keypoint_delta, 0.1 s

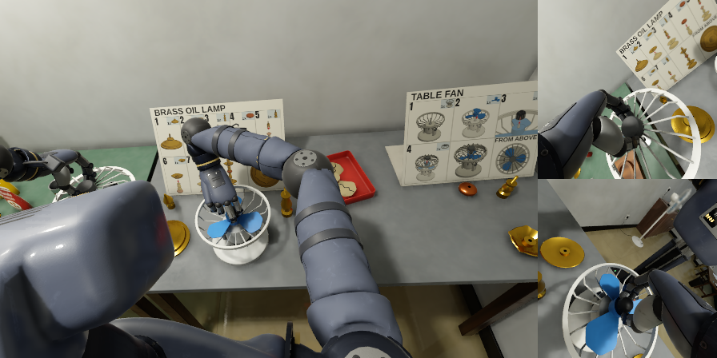R -153 659 461, 1 100 0, 41 0 -91, 21, tips 7 29 123, 26 63 125, 6 68 125, -10 43 56, -22 42 51. L -493 533 465, 1 100 0, -8 0 -100, 32, tips 15 -21 124, 23 -68 126, 7 -68 125, -10 -43 56, -22 -42 51. Camera 820, -6 76 65, 100 8 0

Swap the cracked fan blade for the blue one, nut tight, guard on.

R499500498493499512502500492t501492500i499507500m500507500r500500501l500500501 L500499499501501516499501486t504465488i497520494m499516494r500500501l500500500
